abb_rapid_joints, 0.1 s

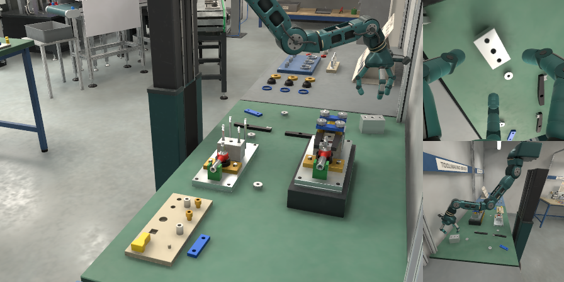R joints -29 32 72 3 -68 161, 553 245 145, 4 -15 -99, -71 -70 8, 85, tips 0 -51 152, 44 26 152, -44 25 152. Torso joints 837. Base. Camera 549 -1407 699, -32 84 -43, 94 35 -2
MoveAbsJ [-29.0,31.8,72.2,3.4,-67.8,161.2], vmax, fine, tool0;
g_MoveTo 85.4;
Set_thumb [0.0,-50.9,152.0];
Set_index [44.4,25.6,152.1];
Set_middle [-44.1,25.4,152.2];
Set_torso [837.2];
Set_base [0.0,0.0,0.0];

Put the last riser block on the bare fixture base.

MoveAbsJ [-29.2,31.6,64.3,3.5,-59.9,160.8], vmax, fine, tool0;
g_MoveTo 85.7;
Set_thumb [0.0,-51.8,151.8];
Set_index [44.5,25.9,152.1];
Set_middle [-44.4,25.4,152.3];
